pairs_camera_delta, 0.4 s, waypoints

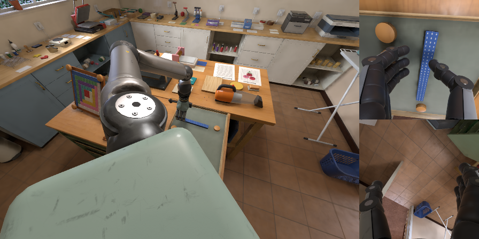R 462 370 72, 0 62 79, -44 -71 55, 126, tips 0 -75 145, 23 74 147, 0 74 147, -23 74 147. L 21 -22 856, -3 67 75, 34 -69 63, 33, tips 0 26 145, 23 -25 147, 0 -25 147, -23 -25 147. Base. Head 64 52. Camera 728, 0 -62 -79

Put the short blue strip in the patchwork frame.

R: position x=+1 y=+0 z=+0 rotation rx=+0.1 ry=+0.0 rz=+0.0 | L: position x=+77 y=+13 z=-3 rotation rx=+1.8 ry=+1.8 rz=+0.5 grip=+1 thumb thumb_x=+0 thumb_y=+0 thumb_z=+0 index index_x=+0 index_y=+0 index_z=+0 middle middle_x=+0 middle_y=+0 middle_z=+0 ring ring_x=+0 ring_y=+0 ring_z=+0 | base forward=-1 left=+0 turn_left=+0.0 | head pan=-0.1 tilt=+0.0
